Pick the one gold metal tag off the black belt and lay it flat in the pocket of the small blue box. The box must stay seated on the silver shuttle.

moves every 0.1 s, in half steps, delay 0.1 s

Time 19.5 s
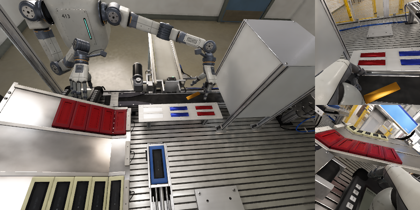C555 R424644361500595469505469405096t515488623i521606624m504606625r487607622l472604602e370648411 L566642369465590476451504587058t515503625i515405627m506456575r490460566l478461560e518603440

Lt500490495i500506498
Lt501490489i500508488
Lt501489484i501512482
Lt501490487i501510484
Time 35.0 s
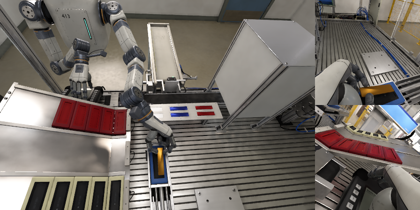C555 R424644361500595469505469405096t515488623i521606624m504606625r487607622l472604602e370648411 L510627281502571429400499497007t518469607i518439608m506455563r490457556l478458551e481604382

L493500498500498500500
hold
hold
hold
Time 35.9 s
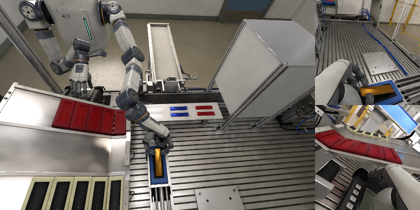C555 R424644361500595469505469405096t515488623i521606624m504606625r487607622l472604602e370648411 L509628281504571430400502496007t518469607i518439609m506455563r490457556l478458551e480604382

L500510500505500496500
L498510501
L500510500504500499500
L501512502506500501500
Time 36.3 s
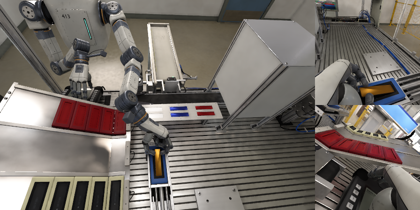C555 R424644361500595469505469405096t515488623i521606624m504606625r487607622l472604602e370648411 L509630281506573432400504496007t518469607i518439609m506455563r490457556l478458551e478604381

L500510500504500499500
L500512500504500499500
L499510498503500500500
L500508500504500502500
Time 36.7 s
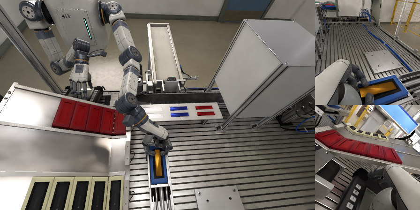C555 R424644361500595469505469405096t515488623i521606624m504606625r487607622l472604602e370648411 L509633281506575435400504496007t518469607i518439609m506455563r490457556l478458551e477603380

L502506499
Lt499494496i502508496
L500506500t499492495i502509495
Lt499491495i502510495
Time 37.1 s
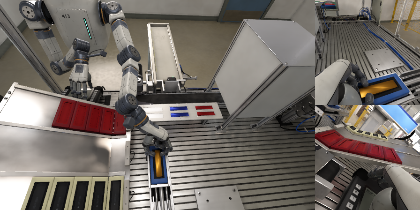C555 R424644361500595469505469405096t515488623i521606624m504606625r487607622l472604602e370648411 L509634281506576436400504496007t518469607i518439609m506455563r490457556l478458551e476602379

Lt500490494i502512494
Lt500489494i502513493
Li502514493
L500504500
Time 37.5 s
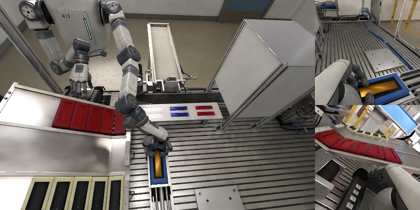C555 R424644361500595469505469405096t515488623i521606624m504606625r487607622l472604602e370648411 L509634281506576436400504496007t519469607i518439609m506455563r490457556l478458551e476602379

hold
L499506498503498500500
L499506498503496500500
L499506498500496500500
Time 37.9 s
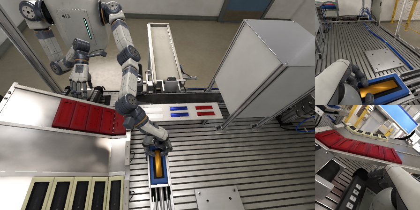C555 R424644361500595469505469405096t515488623i521606624m504606625r487607622l472604602e370648411 L509634281506577436400504495007t519469607i518439609m506455563r490457556l478458551e474601378

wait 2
Lt500491496i502510495
Lt500497498i501504498
Lt500501500i500499500
Lt500504500i499497500
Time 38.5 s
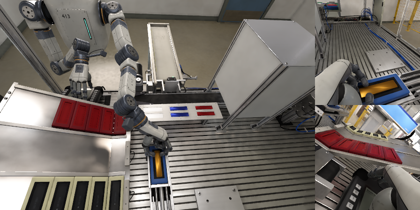C555 R424644361500595469505469405096t515488623i521606624m504606625r487607622l472604602e370648411 L509634281507577436400505494007t519469607i518439609m506455563r490457556l478458551e474601378

Lt499506500i499494500
Lt498507499i498489499m500501505r500502505l501501504
Lt498508500i499490499m500502507r500502504l500501503
Lt498507500i499493499m500502507r500502508l501502506
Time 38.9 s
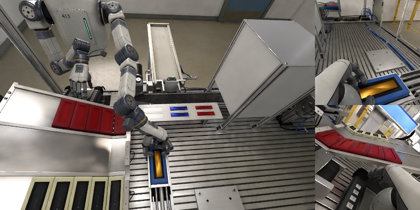C555 R424644361500595469505469405096t515488623i521606624m504606625r487607622l472604602e370648411 L509634281507577436400504494019t518476606i517429608m506456567r490459559l478459553e474601378

Lt498505501m500500506r500501506l500501503
Lt498499500i500502499m500500505r500501506l501501505
Lt499492499i501508498m500500501r500500501l500500501
Lt500487497i502512496m500500497r500500497l501500498
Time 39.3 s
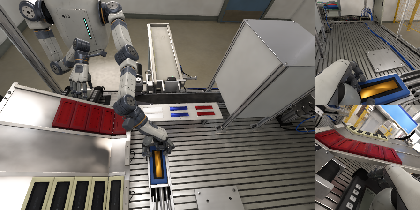C555 R424644361500595469505469405096t515488623i521606624m504606625r487607622l472604602e370648411 L509634281507577436400504494019t518477606i517430606m506457573r490460565l479461558e474601378

Lt500488497i502511496m500500497r500500497
Lt500492498i501507498m500500498
L497496500t502502508i499497509m500500501l500500501
L498490501t498517518i497479520m500500502r500500502
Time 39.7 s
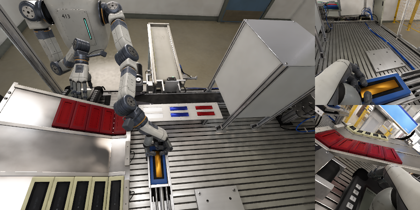C555 R424644361500595469505469405096t515488623i521606624m504606625r487607622l472604602e370648411 L509634281507577436400504494003t518466605i518439606m506457570r490460562l479460555e474601378

L501482502t498533520i495467520l500501503
L501480504t497531512i498471512m500500504r500500502
L503478507t497524504i499480503m500500503r500500502l500500502
L502460512t499509500i501493500
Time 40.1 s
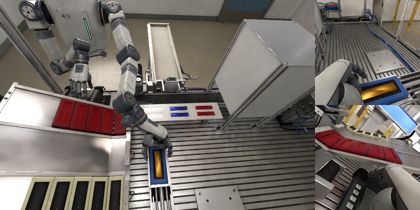C555 R424644361500595469505469405096t515488623i521606624m504606625r487607622l472604602e370648411 L509629282507577436400504494054t516500624i515406625m506457574r490460565l479461558e476601379

L504456520t499502500i500498500l500500501
L506458526i500501500
L508458535
L508458542
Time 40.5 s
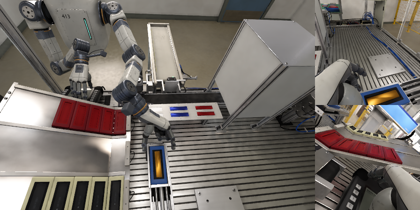C555 R424644361500595469505469405096t515488623i521606624m504606625r487607622l472604602e370648411 L510619288507577436400504494057t515502624i515404625m506457574r490460566l479461559e483603383

L512464550
L513470554e547510536
L514474556
L514480556
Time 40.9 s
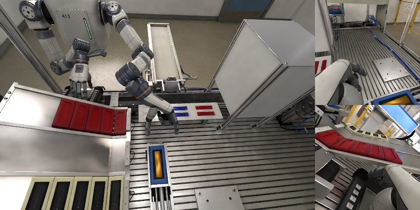C555 R424644361500595469505469405096t515488623i521606624m504606625r487607622l472604602e370648411 L513612300507577436400504494057t515502624i515404625m506457574r490460566l479461559e493605390

L512488552
L508492545
L508494535
L505498525
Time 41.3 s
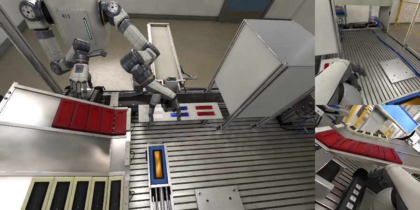C555 R424644361500595469505469405096t515488623i521606624m504606625r487607622l472604602e370648411 L515609310507577436400504494057t515502624i515404625m506457574r490460566l479461559e499608397

L504500515
hold
L501500502
hold
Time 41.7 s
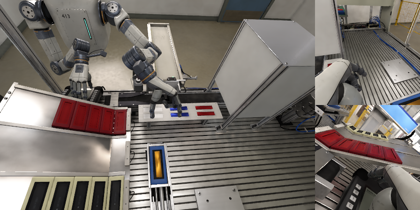C555 R424644361500595469505469405096t515488623i521606624m504606625r487607622l472604602e370648411 L515609312507577436400504494057t515502624i515404625m506457574r490460566l479461559e501608398

hold
hold
hold
hold
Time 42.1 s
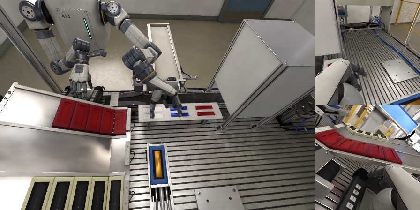C555 R424644361500595469505469405096t515488623i521606624m504606625r487607622l472604602e370648411 L515609312507577436400504494057t515502624i515404625m506457574r490460566l479461559e501608399

hold
hold
hold
hold
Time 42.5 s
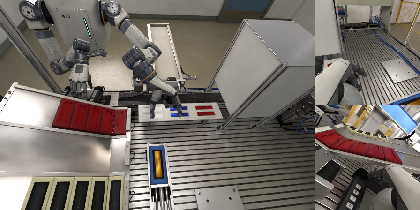C555 R424644361500595469505469405096t515488623i521606624m504606625r487607622l472604602e370648411 L515609312507577436400504494057t515502624i515404625m506457574r490460566l479461559e501608398

done
